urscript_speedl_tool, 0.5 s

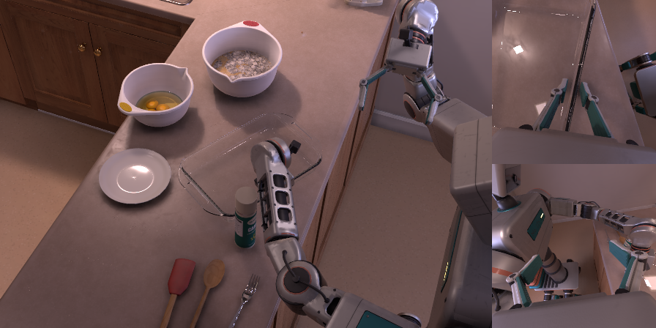R 364 1108 1071, -24 44 -86, -96 -1 27, 144. L 114 1457 1112, 12 94 32, 61 18 -77, 30. Camera 2392, 2 77 64, 100 -2 0

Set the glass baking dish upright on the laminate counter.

speedl(in_tool([0.000, 0.000, 0.000, 0.00, 0.00, 0.00]), a=5) # right
rq_move(0) # right
speedl(in_tool([0.019, -0.003, -0.063, 0.00, 0.00, 0.00]), a=5) # left
rq_move(202) # left
